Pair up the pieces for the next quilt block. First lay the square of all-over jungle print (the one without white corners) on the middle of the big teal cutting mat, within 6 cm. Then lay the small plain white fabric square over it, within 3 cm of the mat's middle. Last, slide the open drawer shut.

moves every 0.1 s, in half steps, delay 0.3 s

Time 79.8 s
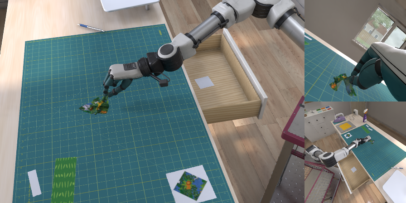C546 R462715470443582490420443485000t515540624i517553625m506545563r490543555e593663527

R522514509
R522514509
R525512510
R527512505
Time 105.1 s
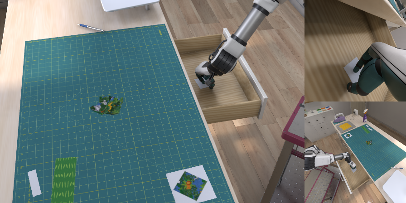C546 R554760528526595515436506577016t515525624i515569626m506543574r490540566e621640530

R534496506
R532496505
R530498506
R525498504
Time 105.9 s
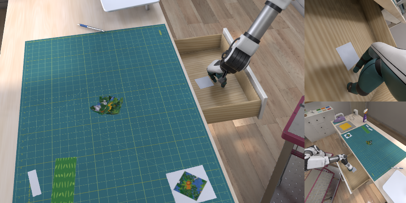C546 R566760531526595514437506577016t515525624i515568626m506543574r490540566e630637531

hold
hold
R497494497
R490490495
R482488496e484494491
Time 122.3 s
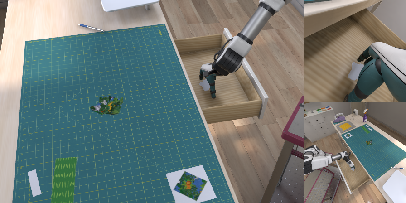C546 R553757522501600496469504595072t515488623i515605624m506544574r490540566e627642534

R500498496498504501500
R500500496497504499500
R502500495
R503500497500502500500
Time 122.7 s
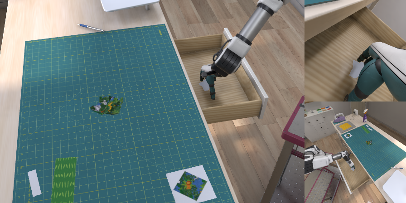C546 R552757520501600495472505596072t515488623i515605624m506544574r490540566e626642533

R502500499
R502502499
R502504499
R503504501
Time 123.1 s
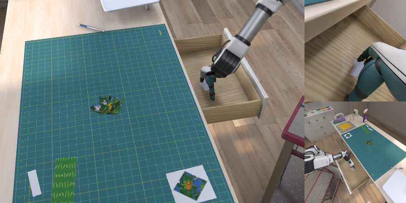C546 R552758519501600494474506597072t515488623i515605624m506544574r490540566e625643533

R503502501
R503502501
R502502499
R502502499
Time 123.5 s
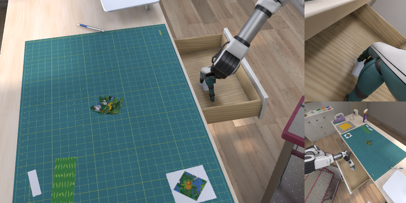C546 R552759519501600494474506596072t515488623i515605624m506544574r490540566e624644534

hold
R503500501
hold
hold
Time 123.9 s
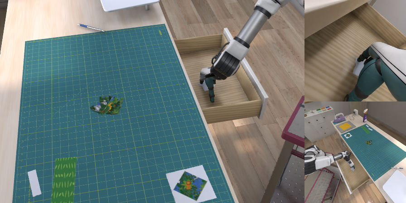C546 R552760519501600494474506596072t515488623i515605624m506544574r490540566e624645534

R504498500500502500500
R509498501499504498500
R511498502499506498500
R514498503500510496500
R516498503500510496500e491494493
R516498503500510496500
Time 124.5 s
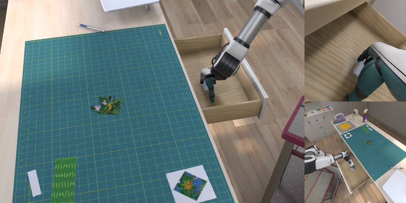C546 R553760519502600495476506597072t515488623i515606624m506544574r490540566e623645534

R516498503500510496500i501499500
R514498503500510496500
R512498504499508496500
R510498503499506498500
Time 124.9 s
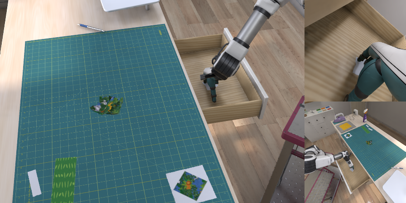C546 R555760520504600495483506598072t515488623i515606623m506544574r490540566e622644533

Ri499500500
hold
hold
Ri500499500
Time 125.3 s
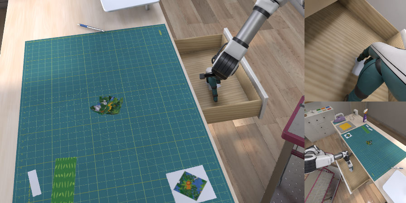C546 R558760520506600495489506599072t515488623i516606623m506544574r490540566e622644533

hold
R503498501i500497500
Ri500496501
Ri500495502
Ri500494502
Ri500492502
Ri500492502
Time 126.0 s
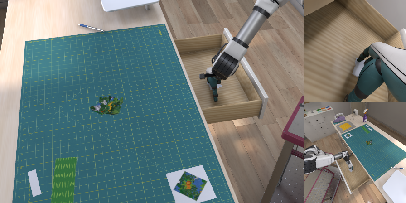C546 R558760521506600495489506599071t515488623i515604623m506544574r490540566e622644533

R502500499i501493502
Ri501493502
hold
hold
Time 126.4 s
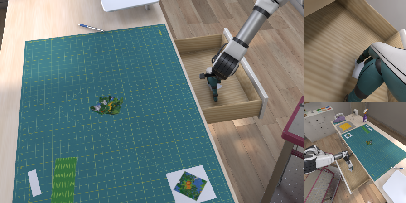C546 R558760521506600495489505599068t515488623i515598625m506544574r490540566e622644533

hold
Ri501495501
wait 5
Ri502496501
hold
hold
Ri501497501
hold
hold
hold
Ri501498500
hold
Ri501499500
hold
hold
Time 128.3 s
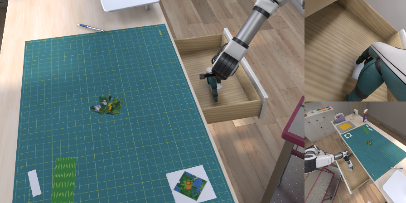C546 R558760521506600496489505599068t515487623i515597626m506544574r490540566e621644533

hold
hold
Ri501498501
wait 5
Ri501499500
Ri501500500
hold
hold
hold
Ri501500500
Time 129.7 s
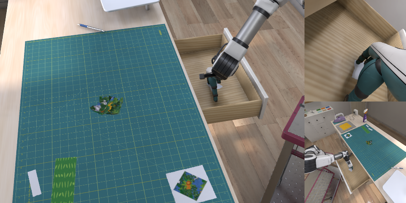C546 R558760521506600496489505599068t515487623i515597626m506544574r490540566e621644533

hold
hold
hold
hold
hold
hold
hold
hold
Ri502500500
hold
hold
hold
Ri501499500
Ri501498501
hold
Ri501497501
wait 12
Ri500497500
hold
Ri500497501
hold
Ri501496501
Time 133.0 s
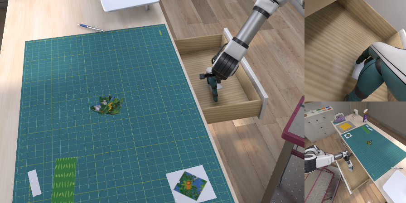C546 R558760521506600496489505599068t515487623i516597626m506544574r490540566e621644533

hold
R505502502
R510502503497498499500
R515502505497496499500
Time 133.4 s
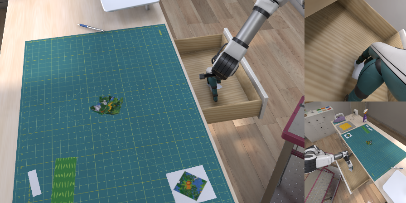C546 R558760521506600496489505599068t515487623i515597626m506544574r490540566e621644533

R519504510497496499500
R523504515497496499500
R525504516497494497500i498498500
R528504517497494497500i498499500
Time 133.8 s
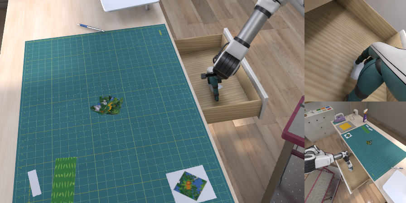C546 R559760522506600496487505599067t515487623i517595626m506544574r490540566e623643533

R529504519497494497500i498500500
R529504519497494497500
R530504519497494497500
R529504519499494496500
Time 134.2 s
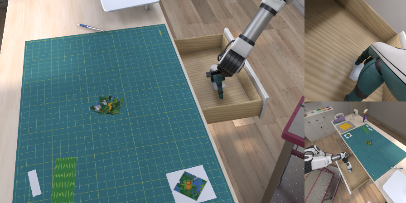C546 R563760525508600497482505598066t515487623i516593626m506544574r490540566e627642534

R529504519499494496500i498501500
R527504515497494499500i499501500
R527504515497496499500
R522502513497496497500i499501499
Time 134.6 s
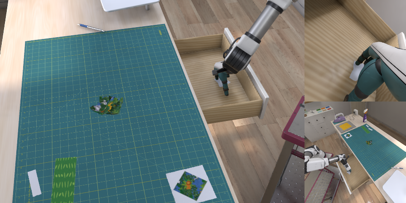C546 R568760529510599498477505597066t515487623i516593626m506544574r490540566e633640534

R518502513
R514502508497498499500i500501500
R510502503
hold
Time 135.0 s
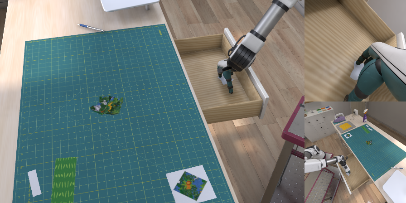C546 R572760532511599498473505596067t515487623i515595626m506544574r490540566e638639535

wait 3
Ri501501500
hold
hold
Ri500502499
hold
Ri500503499
hold
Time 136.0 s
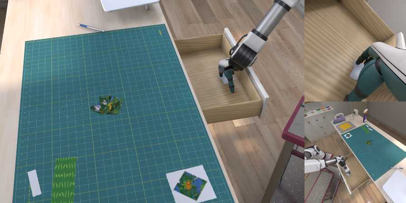C546 R574760532511599498472505596067t515487623i515596626m506544574r490540566e640639535

Ri501502500
Ri501501500
Ri501500500
hold
Ri501499500
Ri501499501
Ri501498501
Ri501498501
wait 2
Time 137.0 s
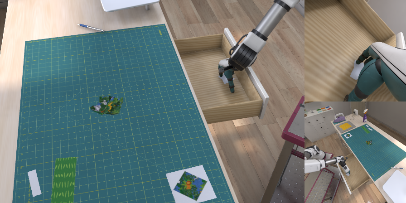C546 R574760532511599498473505596068t515487623i515596626m506544574r490540566e640639535

hold
hold
hold
hold
hold
hold
hold
Ri501500500
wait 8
Ri500499500
hold
hold
hold
hold
Ri501498501
hold
R507502502
R511504500
R515504501500500500500
R515504501
R515504501i499499500
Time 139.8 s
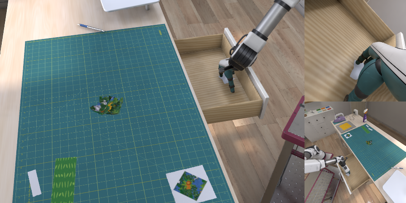C546 R574760532511599498472505596067t515487623i516596626m506544574r490540566e640639535

R515504501
R513504500
R510504498i499498500
R512504498i499498500e497500499
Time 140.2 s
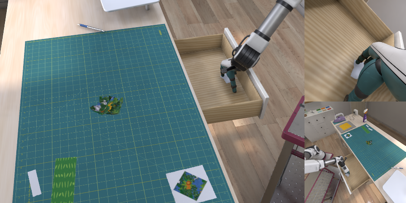C546 R576760533510599499472504596068t515487623i516597626m506544574r490540566e641639535

R513504500
R513504500500502500500
R512504498i499496501
Ri499495501
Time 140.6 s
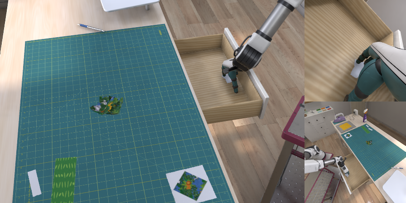C546 R577760532511599499472503596069t515487623i516599625m506544574r490540566e642638534

hold
Ri500494501
Ri500493501
Ri501493502
Ri501493502
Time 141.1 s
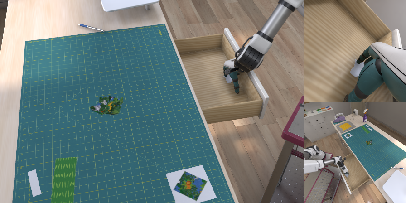C546 R579761532510599501473502596069t515487623i515599625m506544574r490540566e642638534

hold
hold
Ri501494501
hold
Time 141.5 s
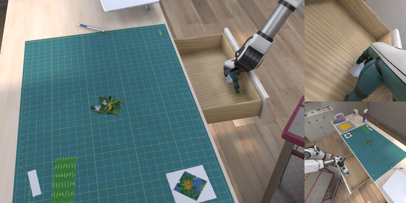C546 R579761532510599501473502596068t515487623i515597626m506544574r490540566e642638534

hold
hold
Ri502494501
hold
hold
Ri502494502
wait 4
Ri501495501
Ri501496501
hold
Ri501497500
hold
Ri501498500
hold
